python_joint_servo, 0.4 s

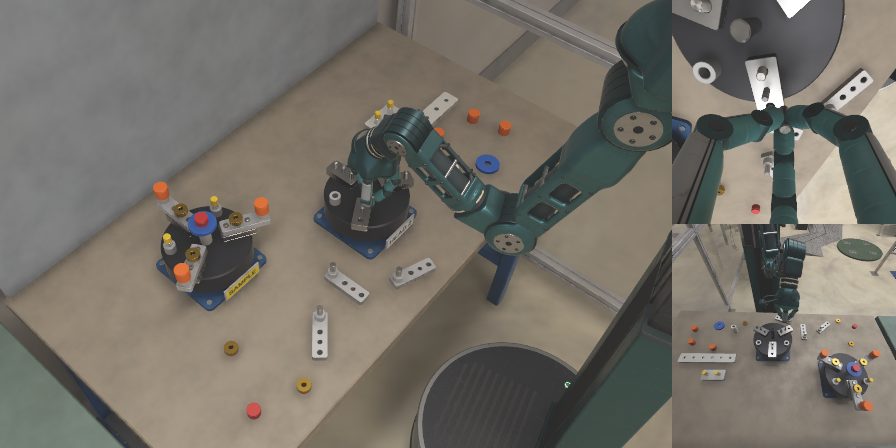R joints -9 12 122 -18 -98 -160, 461 22 166, -1 0 -100, -94 35 1, 4, tips 0 -9 151, 9 5 152, -9 5 152. Torso joints 751. Camera 120 824 1221, 28 -53 -80, -88 -48 1
arm.servo_j([-0.150, 0.217, 2.126, -0.322, -1.710, -2.786])
arm.gripper.move(0.004)
arm.move_thumb(0.000, -0.009, 0.151)
arm.move_index(0.009, 0.005, 0.152)
arm.move_middle(-0.009, 0.005, 0.152)
torso.move(0.751)

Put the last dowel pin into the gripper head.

arm.servo_j([-0.191, 0.238, 2.071, -0.311, -1.670, -2.788])
arm.gripper.move(0.000)
arm.move_thumb(0.000, 0.004, 0.144)
arm.move_index(-0.010, -0.006, 0.139)
arm.move_middle(0.009, -0.005, 0.140)
